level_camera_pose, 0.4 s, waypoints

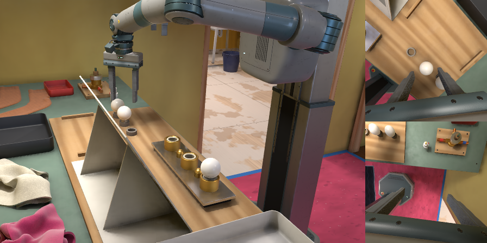R -94 265 1657, 0 100 0, -39 0 92, 128. L -192 446 1262, 0 100 0, -97 0 23, 70. Base. Camera 567, 2 39 92, 100 -4 0
R477566664500600500461500592128 L452612565500600500403500523070 B500500500

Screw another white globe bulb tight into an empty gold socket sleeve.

L452629566500600500403500523070
